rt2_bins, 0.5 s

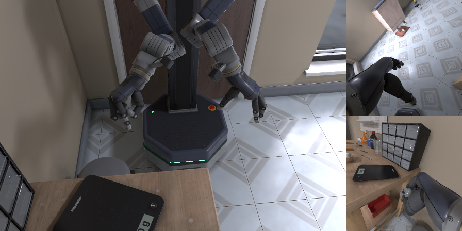R 634 -238 62, 55 -1 -83, 43 -85 30, 0, tips 21 44 80, 18 46 124, 6 44 74, -10 40 66, -22 39 60. L 583 91 26, 4 -11 -99, -42 -91 8, 96, tips 15 12 123, 21 -106 124, 4 -106 125, -13 -107 122, -28 -104 102. Camera 1189 -152 681, -68 5 -73, 9 100 -1

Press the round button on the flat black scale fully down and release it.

0 214 150 133 104 89 175 255 128 128 128 128 128 128 128 128 128 128 128 128 128 128 128 128 128 128 128 128 128 0 128 128 128 128 128 128 128 128 128 128 128 128 128 128 128
